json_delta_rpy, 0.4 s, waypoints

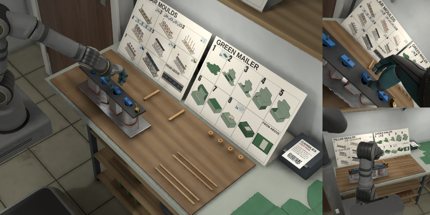R 430 -155 156, 0 0 -100, 100 -3 0, 26, tips 13 20 104, 20 59 105, 6 58 105. Base. Camera -308 -1236 1349, 47 52 -71, 75 -66 1

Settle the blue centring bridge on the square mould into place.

{"arm": {"position": {"x": 2.7, "y": 0.4, "z": -7.8}, "rotation": {"roll": -0.2, "pitch": -0.1, "yaw": 0.0}, "grip": 0.31, "thumb": {"thumb_x": 0.1, "thumb_y": -0.1, "thumb_z": 0.0}, "index": {"index_x": 0.0, "index_y": -0.9, "index_z": 0.0}, "middle": {"middle_x": 0.0, "middle_y": 0.2, "middle_z": 0.1}}, "base": {"forward": 0.2, "left": 0.6, "turn_left": 0.0}}
